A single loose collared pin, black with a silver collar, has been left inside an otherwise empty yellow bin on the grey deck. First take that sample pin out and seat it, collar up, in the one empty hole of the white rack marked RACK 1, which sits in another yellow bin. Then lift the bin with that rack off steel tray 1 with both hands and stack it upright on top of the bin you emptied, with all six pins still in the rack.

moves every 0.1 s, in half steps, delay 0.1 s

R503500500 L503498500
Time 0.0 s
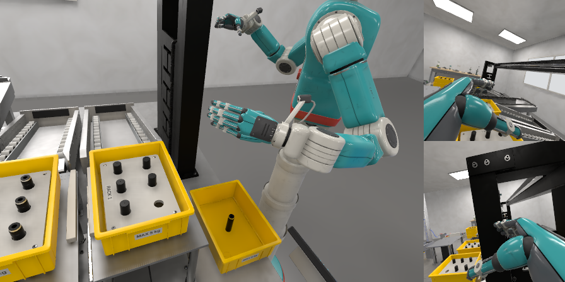C534 R518534461486527405408461502063t510492581i514569582m503570583r492570580l481569568e583561490 L514549346441519579578540549063t510508581i514431582m503430583r492430580l481431568e591561355

R503504500 L503504500e496510504
R503514500e499516501 L503516500e489530511
R503530500e499530501 L503530500e484548515
R503542500e500540500 L501542501e483556517
R503552500e503546497 L503552500e484558518
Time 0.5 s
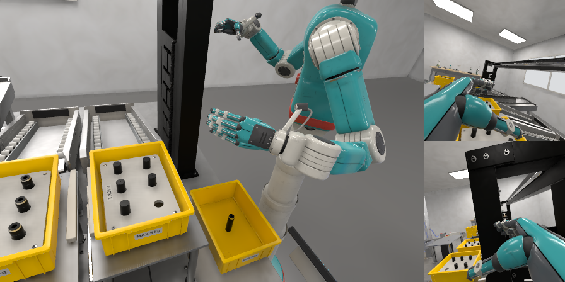C534 R518540461486527405408462502063t510492581i514569582m503570583r492570580l481569568e583567490 L513555346441518578578540549063t510508581i514431582m503430583r492430580l481431568e589570358

R503548500e501544499 L503548500e487554513
R504544501e500542500 L503542500e489550508
R504540501e499540501 L503538500e491546506
R503536500e497540503 L503538500e493544504
R503538500e497540503 L503540500e491546506
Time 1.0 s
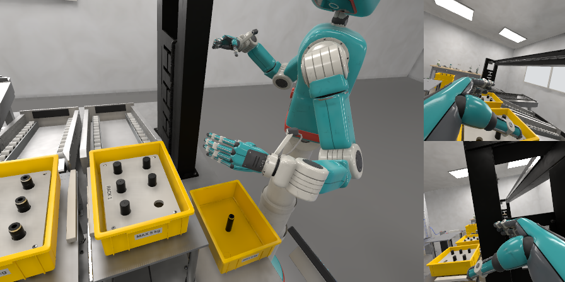C534 R518552461486527405408461502063t510492581i514569582m503570583r492570580l481569568e584579490 L514567346441519579578540549063t510508581i514431582m503430583r492430580l481431568e586584360

R503540500e499542501 L503540500e491548506
R503538500e497542503 L503538500e491548506
R503530500e494538506 L503530500e491546503
R503518500e494526506 L503518500e492532500
Le494514500
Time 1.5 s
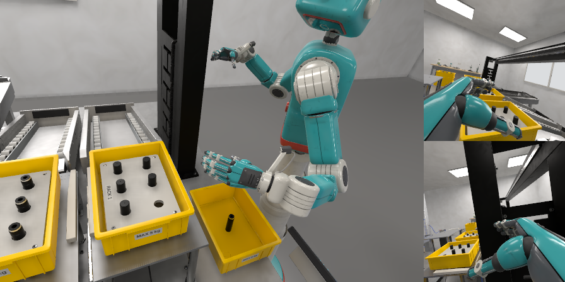C534 R518561461486527405408462502063t510492581i514569582m503570583r492570580l481569568e583589491 L514576346441519578578539549063t510508581i514431582m503430583r492430580l481431568e584595361

hold
hold
R503500500
hold
L504500499497504494500t500495501i500505501m500505500r500505500l500504502
L509500497490514484500
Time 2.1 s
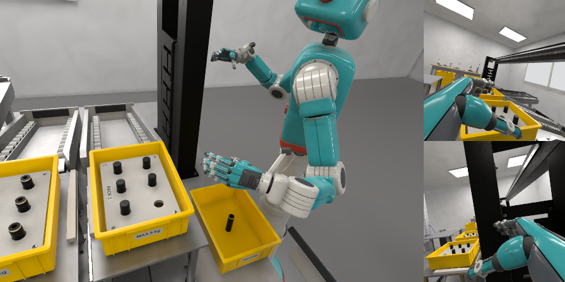C534 R518561461486527405408461502063t510492581i514569582m503570583r492570580l481569568e583589491 L514576346441519579578539549063t510508581i514431582m503430583r492430580l481431568e584595361

L511500494486520477500m500505500r500505500
L511502494485522473500t500490501i500505500m500502500
L511504497485520473500t500499500i500501500
L513506499483520472500t500485501i500507501m500504500
L514512503483518472500t500504499i500498499m500501500
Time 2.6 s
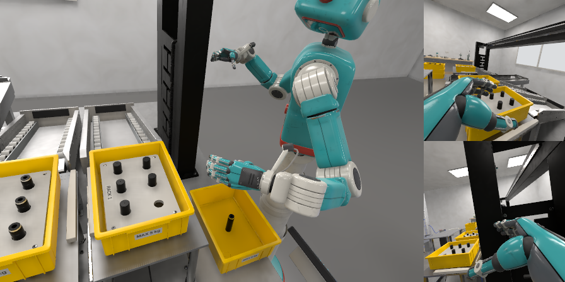C534 R518561461486527405408461502063t510492581i514569582m503570583r492570580l481569568e583589491 L517578345463540583592525529052t510499583i514438583m503436583r492436580l481435570e585587350

L513516507483516472500i500498499
L513522510482514470500i500496499m500498500
L513530513481512469500
L512540521481506469500
L514550528479502470500
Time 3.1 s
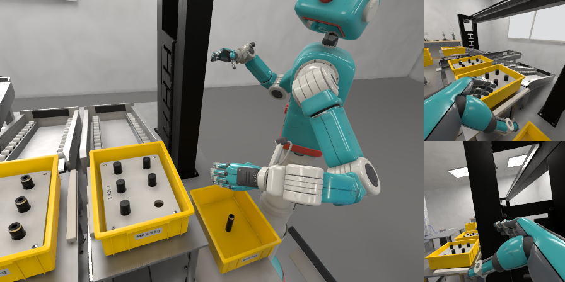C534 R518561461486527405408461502063t510492581i514569582m503570583r492570580l481569568e583589491 L520585348488561578599500514056t510502582i514436583m503436583r492436580l481435570e587580345

L515564536481496471500
L514578543481488471500
L514586548482482476500
L514590548483478480500
L515594550486476486500
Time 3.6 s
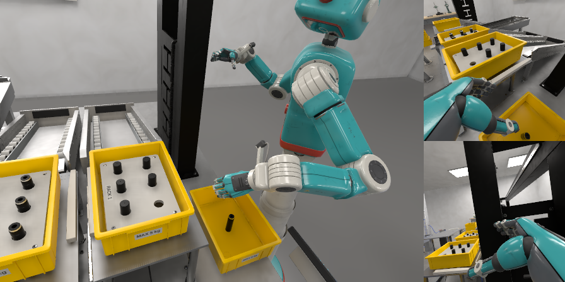C534 R518561461486527405408461502063t510492581i514569582m503570583r492570580l481569568e583589491 L523605358499575566594478526056t510502582i514436583m503436583r492436580l481435570e593582350

L515594550486474491500
L515594547486476497500e520532561
L518596544486478500500e518520553
L525596537483484505500e518508538
L531594529480494514500e518506536
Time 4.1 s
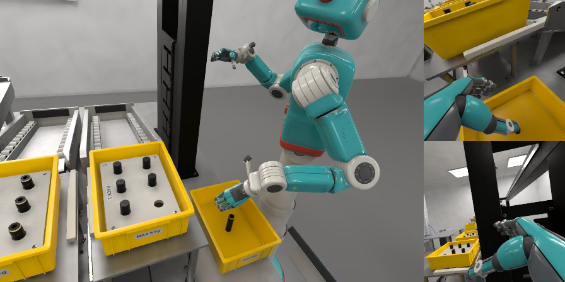C534 R518561461486527405408461502063t510492581i514569582m503570583r492570580l481569568e583589491 L526629370491582557586477547056t510502582i514436583m503436583r492436580l481435570e598588362

L534578517480506517500
L531552506480514517500
L524530496483514514500
L516516496490508510500
L507506496496504504500
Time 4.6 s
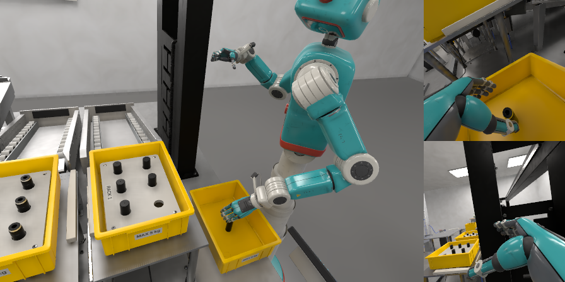C534 R518561462486527405408461502063t510492581i514569582m503570583r492570580l481569568e583589491 L534647374481589542590498544056t510502582i514436583m503436583r492436580l481435570e602588366

L503502497
hold
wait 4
L503498497
hold
hold
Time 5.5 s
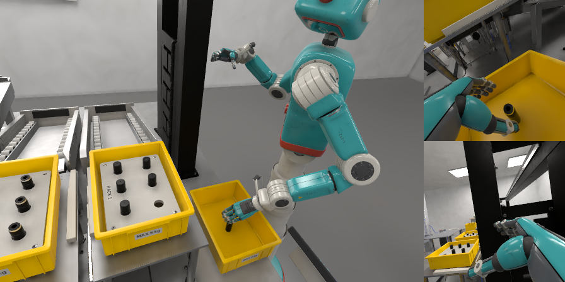C534 R518561461486527405408461502063t510492581i514569582m503570583r492570580l481569568e583589491 L535648373481589541590500543056t510502582i514436583m503436583r492436580l481435570e602587366

hold
L501520504t500487500i500512500m500512500r500512500l500512502
L500538506
L500538503499500501500i500511500m500511500r500511500
L501528501t500495500i500502500m500501500
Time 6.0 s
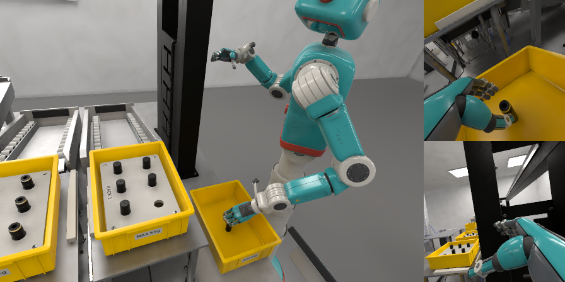C534 R518561462486527405408461502063t510492581i514569582m503570583r492570580l481569568e583589491 L534654374480589541590500543033t510491582i514448583m503447583r492447580l481447572e599590366

L503524500i500502500m500502500
L501522499t500494500i500503500m500502500
L501512499t500500499i500501500m500501500
L501504499t500501500m500501500
hold
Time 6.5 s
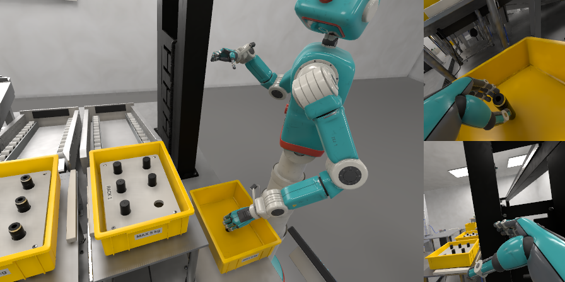C534 R518561461486527405408461502063t510492581i514569582m503570583r492570580l481569568e583589491 L534658374480589540590501543028t510488582i514450583m503449583r492449580l481447572e596591366

Lt500496500i500505500m500505500r500505500l500507501
Lm500505500
Lt500495500i500505500m500505500r500505500
Lt500496500i500505500m500505500r500505500l501505500
Lt500496500i500505500m500505500r500505500l501506500
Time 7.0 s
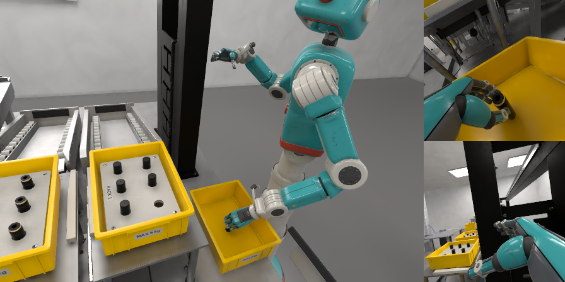C534 R518561461486527405408461502063t510492581i514569582m503570583r492570580l481569568e583589491 L534658374480589540590501543019t510484582i514455583m503455583r492455580l481454573e596591366

Lt500496500i500506500m500505500r500505500l500506500
Lt500501500i500501500m500506500r500506500l500506500
Lt500498499i500503499m500501499r500506500
Lt501491498i500505498m500501499
Lt501483495i500508497m500501498
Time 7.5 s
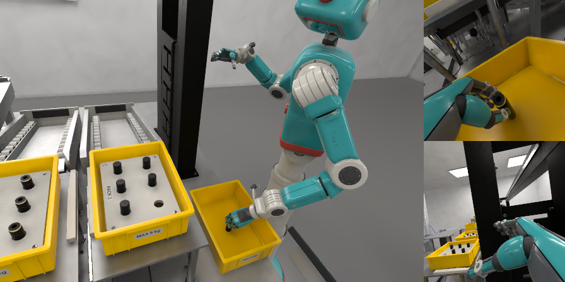C534 R518561461486527405408461502063t510492581i514569582m503570583r492570580l481569568e583589491 L534658374480589540590501543016t510484582i514458583m503458583r492463581l482462573e596591366

Lt501486496i500506498m500502499
L501496499i499507498m500504499r500501500l500501500
L501476499t502489497i499509497
L503450500m500505498
L501428501501500501500
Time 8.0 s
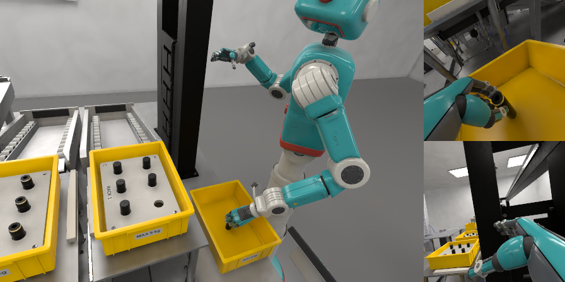C534 R518561461486527405408461502063t510492581i514569582m503570583r492570580l481569568e583589491 L534655374480589540590501543014t510482582i514457583m502458583r492464581l482463573e598591366

L499416501501500504500t502488496m501505498
L494404497501502504500t502486496i499510497
L489398489501502504500t502484495i499511497
L479398479503502506500m500505498
L472402469
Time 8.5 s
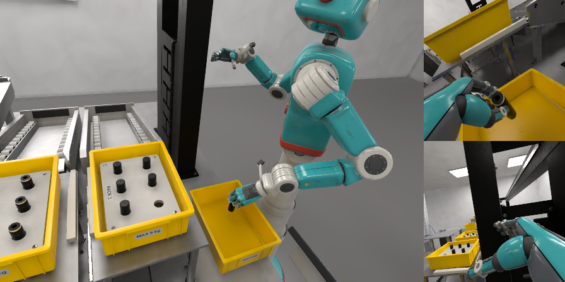C534 R518561462486527405408461502063t510492581i514569582m503570583r492570580l481569568e583589491 L531627372477588542591503542014t510482582i514458583m503458583r492465581l482463572e607581364

L467406460503502503500
L460410456504500501500e471482442
L455416451504500501500e461498454
L451420447503500503500e452514465
L448424444e438524468
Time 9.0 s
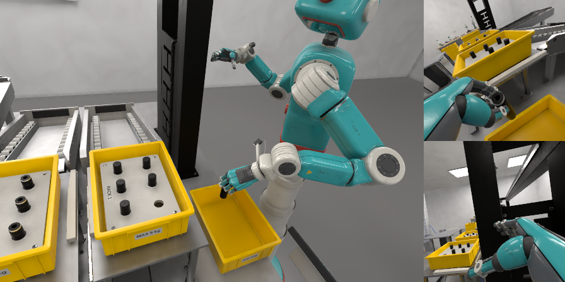C534 R518561461486527405408461502063t510492581i514569582m503570583r492570580l481569568e583589491 L520604360477586544591503542014t510482582i514458583m503458583r492465581l482463572e598578351

L446428441503498500500e428516461
L441432440
L436438440500496500500
L429448441499492499500
L424460445497490497500
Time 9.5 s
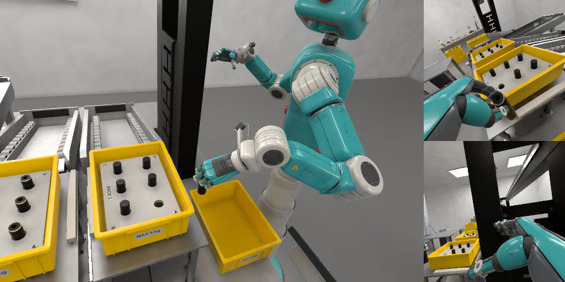C534 R518561461486527405408461502063t510492581i514569582m503570583r492570580l481569568e583589491 L503587344476586545590502544014t510482582i514457583m503458583r492465581l482463572e578576338

L419484457496486496500
L421506471493482493500
L448510484493484496500
L477506494496492499500
hold
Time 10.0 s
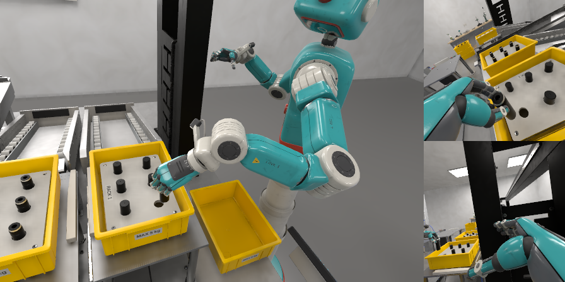C534 R518561461486527405408462502063t510492581i514569582m503570583r492570580l481569568e584589491 L486586336475589539584500554014t510482582i514457583m503458583r492465581l482463572e562569334

hold
hold
hold
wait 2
L506498503
hold
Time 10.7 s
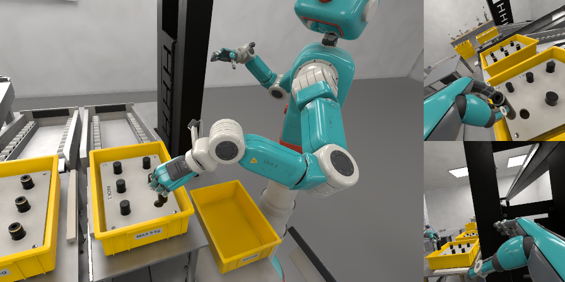C534 R518561461486527405408461502063t510492581i514569582m503570583r492570580l481569568e583589491 L486586336475589539584500554014t510482582i514457583m503458583r492465581l482463572e562569334

hold
hold
L497506517489500494500
L488516531477500491500
L484520538473500490500
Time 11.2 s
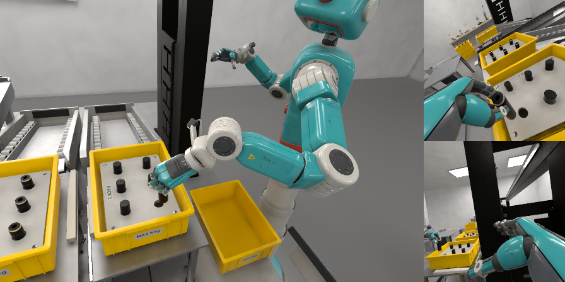C534 R518561461486527405408461502063t510492581i514569582m503570583r492570580l481569568e583589491 L485588339478593531584501554014t510482582i514457583m503458583r492465581l482463572e560567334

L485520537475500488500
L490520527480500488500
L496520516486500491500
L500518508
L501514504t501485495i499512496
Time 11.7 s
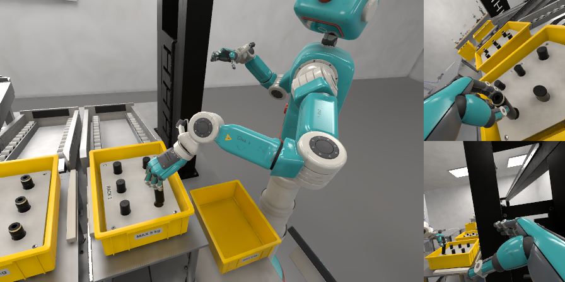C534 R518561461486527405408461502063t510492581i514569582m503570583r492570580l481569568e584589491 L482594345487598516584503554014t510482582i514457583m503458583r492465581l482463572e554562333

L501508504
L500502506
L500502506
L503502503501502501500
L507502496511502509500e514506497
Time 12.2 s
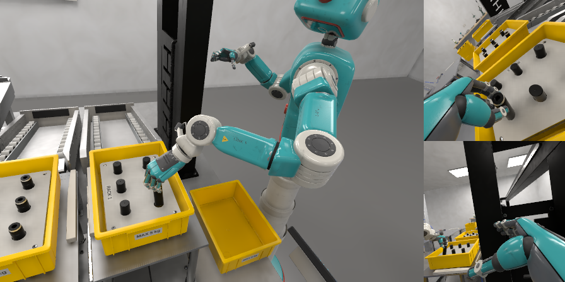C534 R518561461486527405408462502063t510492581i514569582m503570583r492570580l481569568e584589491 L481596346487598516584503554014t510482582i514458583m503458583r492465581l482463572e553562334

L511504489520500514500
L511502489514498509500
L506498497506500503500
hold
L503498503
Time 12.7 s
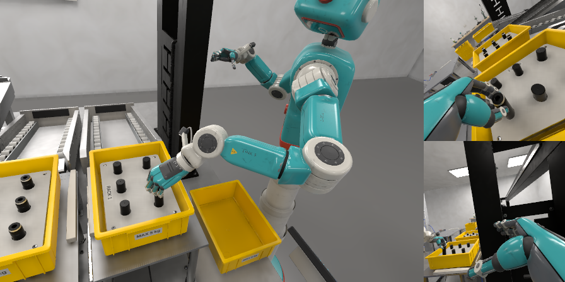C534 R518561461486527405408461502063t510492581i514569582m503570583r492570580l481569568e583589491 L482597344480595526584503554014t509482582i514458583m502458583r492465581l482463572e558565333

L506500500501500501500
L510506493511500509500
L513514487520500514500
L510522490515500510500
L506526497
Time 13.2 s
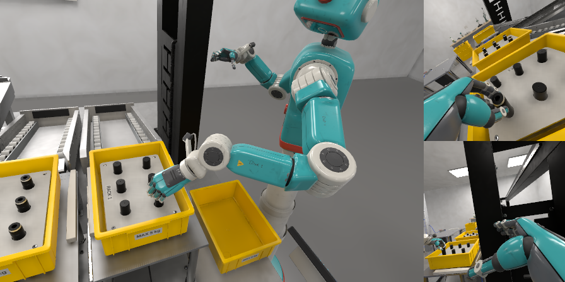C534 R518561461486527405408461502063t510492581i514569582m503570583r492570580l481569568e583589491 L483600343474590535584503554014t509482582i514458583m502458583r492465581l482463572e562569334

L501526501
L501522501
L504514501
L506508500t501488497i500509497m500504499
Lt500496499i500503499m500501499
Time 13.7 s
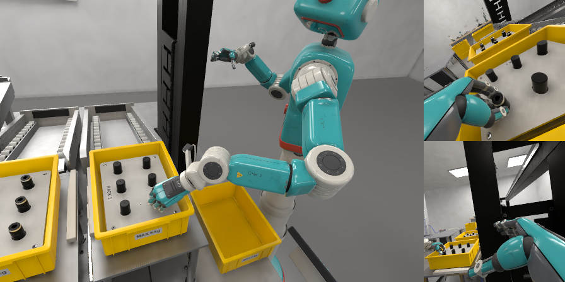C534 R518561461486527405408461502063t510492581i514569582m503570583r492570580l481569568e583589491 L483606343474590535584503554014t509482582i514458583m502458583r492465581l482463572e562570335

L504500501t500501500i500499500m500499500r500499500l500499500
Lt500503500i499497500m500497500r500496500l500496500
Lt500505500i499495500m500495500r500494500l500495500
Lt501511500i500488499m500489500r500483500l500483500
Lt501508500i500491499m500491500l500486500
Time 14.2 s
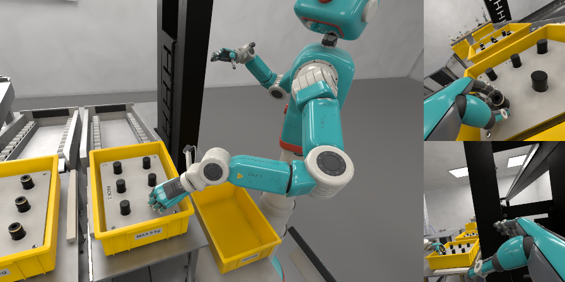C534 R518561461486527405408461502063t510492581i514569582m503570583r492570580l481569568e583589491 L484606343474590535584503554026t509487582i513451583m502452583r492458581l482457573e562570335

Lt501505500i501495500l500489499
Lt500501500m500499500l500496499
Li500501500
Lt500499500
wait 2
R507496473501498499500t500512501i500488501m500488500r500488500l500491504 L501472501
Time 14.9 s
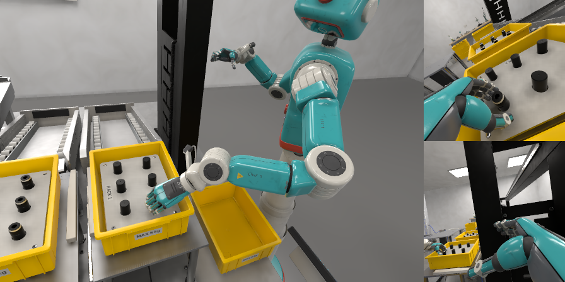C534 R518561461486527405408461502063t510492581i514569582m503570583r492570580l481569568e583589491 L483606343474590535584503554035t510492582i514447583m502447583r492447580l482445572e562570335

R511492445504494496500 L501444499
R512492435504492496500t500512500i500488500m500488500r500489500l500491504 L502430493504498499500
R512492435504494496500t500503500i500502500m500500499 L496424484507494499500
R512492435504494496500t500511500i500495500m500496500r500495500l501495501 L481420471501496504500
R512492435506492494500t500503500i500497500m500496500 L464422460493498507500
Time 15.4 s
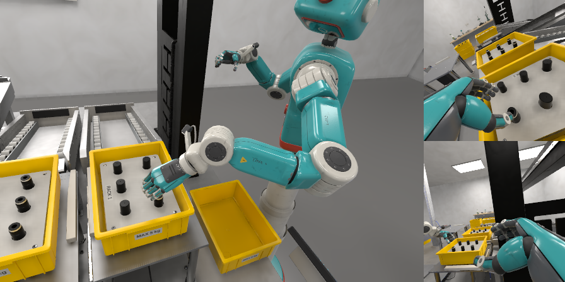C534 R521560444493531405406465496043t510506583i514559583m503559582r492556580l482558572e580589490 L481588339473589537583502556035t510491582i514447583m502447583r492447580l482445572e559566333

R512492435506492494500i500499499 L451428456489498508500
R512492435503494494500i500498499 L445432455484498510500
R514492437503494494500 L441432460480500511500
R514492437504492496500i500498500 L438434465481500510500
R512492435504492496500 L435432479486498505500
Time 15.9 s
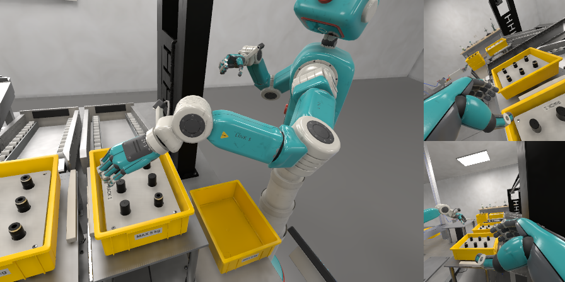C534 R523558426501536407405471488035t510508582i514553582m503554583r492554580l482555573e571589485 L465570327465591524582516555035t510491582i514447583m502447583r492447580l482445572e545552335

R512492441504494496500 L439432492490496501500
R510494465 L465454501
R506496489501498499500 L491482503499498501500
hold
hold
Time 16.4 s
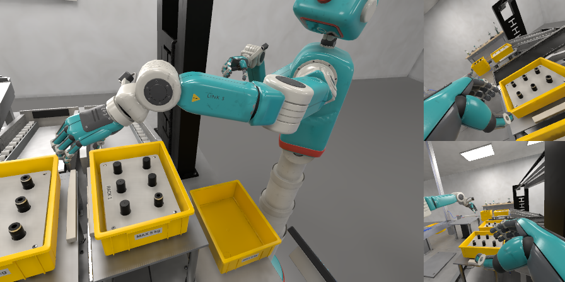C534 R524557418505538408405473484035t510508582i514554583m503554583r492554580l482555573e565588480 L456561325464591519580519556035t510491582i514447583m502447583r492447580l482445572e535540341

hold
hold
R503500503 L506498506
R506500503 L508498506
R506498503
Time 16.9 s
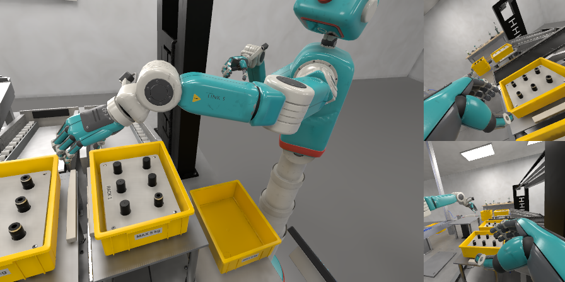C534 R525557418505538408405473484035t510508582i514554583m503554583r492554580l482555573e566588480 L456561326464591519580519556035t510491582i514447583m502447583r492447580l482445572e535541341

hold
hold
hold
R501498499
R493496493499502499500
R478494480494504497500e478486488
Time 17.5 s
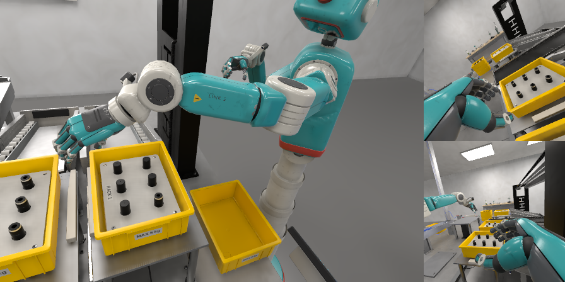C534 R524557418505537407405474485035t510508582i514554583m503554583r492554580l482555573e565588479 L456561326464591519580519556035t510491582i514447583m502447583r492447580l482445572e536541341

R461490463493504496500e461472488
R447490446496506496500e446458482
R440494430501508499500e439446475
R436500420506510503500e437432470
R437510419511510511500e438422465
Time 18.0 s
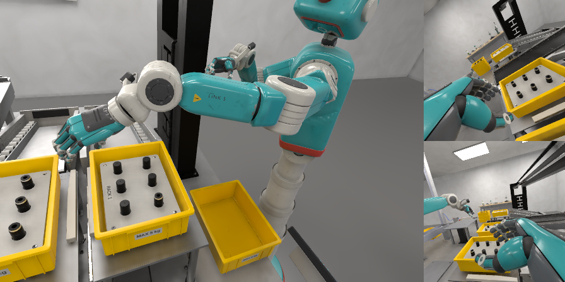C534 R508555401500536407403476491036t510508582i514554583m503554583r492554580l482555573e551576474 L456561326464591519580519556035t510491582i514447583m502447583r492447580l482445572e536540341

R439516426520510520500e447414463
R441520440527508527500e457410458
R443518458531506534500e467412454
R447514477533504537500e479420459
R453506492532502536500e488430462
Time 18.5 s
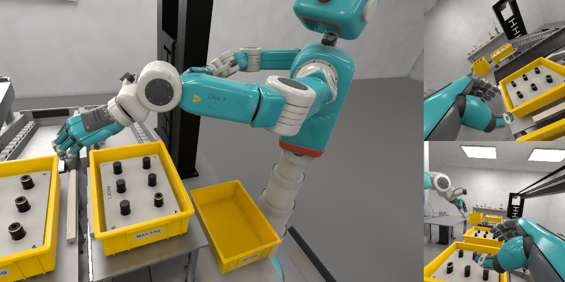C534 R493560387484553417411457489036t510508582i514554583m503554583r492554580l482555573e542558466 L456561326464591519580519556035t510491582i514447583m502447583r492447580l482445572e536540341

R463498502529500530500e493440465
R474494508522500523500e497460475
R487494507514500514500
hold
hold
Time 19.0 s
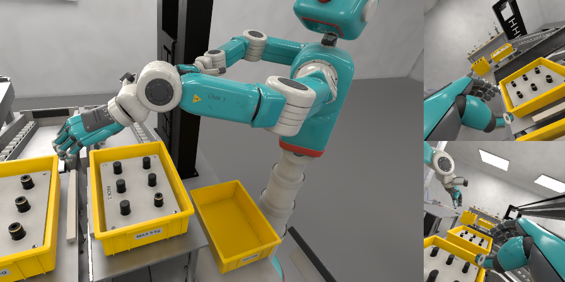C534 R484561388472564429422442478036t510508582i514554583m503554583r492554580l482555573e540545460 L456561326464591519580519556035t510491582i514447583m502447583r492447580l482445572e536541341

hold
hold
hold
R507498502
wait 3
R506502503 L507502504
R506512503e499524496 L507512504e494512503
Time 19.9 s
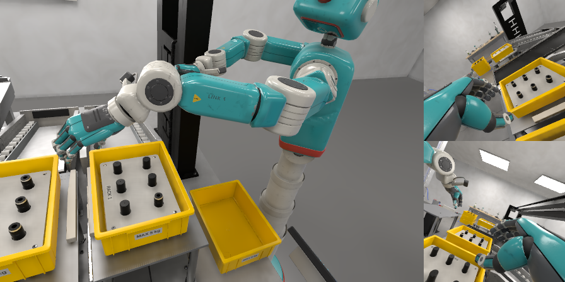C534 R484561388472564429421442479036t510508582i514554583m503554583r492554580l482555573e540545460 L456561326464591519580519556035t510491582i514447583m502447583r492447580l482445572e536541341

R504526501e497546497 L506524503e496524504
R504540501e497560497 L506538503e496532504
R504548501e497570497 L507548504e499538501
R506548503e497568497 L507546504e499542501
R506542503e497558497 L507540504e496538501
